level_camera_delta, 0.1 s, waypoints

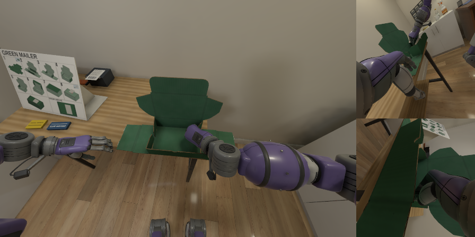R 83 464 280, 27 71 66, -88 -10 46, 0, tips 12 46 121, 16 57 127, 7 45 63, -10 43 56. L -321 479 189, 34 94 10, -89 35 -27, 74, tips 15 -2 124, 21 -92 126, 4 -91 125, -13 -92 122. Base. Head 0 52. Camera 1307, 0 79 62, 100 0 0

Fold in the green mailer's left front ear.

R500503500499499500500t507533480i511452469m500500500r500500500 L488539485508503474501t500500500i500500500r500500500 B500501500 E500500
